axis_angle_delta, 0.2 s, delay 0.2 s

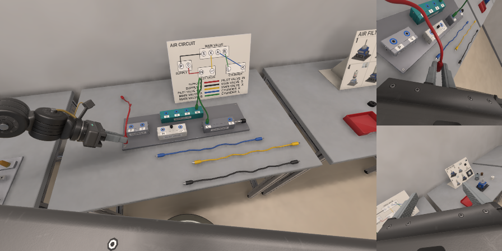R 422 -534 503, 94 -29 -21, -30 -95 -5, 110. L 405 266 153, 24 -70 -67, -65 -63 42, 13. Base. Head 5 54. Camera 122 6 656, 58 5 -81, 8 -100 0

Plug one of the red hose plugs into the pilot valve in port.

right position: 0.1 0.0 0.0
left position: 5.1 -2.6 -1.4; rotation: -0.15 -0.96 -0.24 31.2; gripper: 0.0
base: 0.0 0.0 0.0
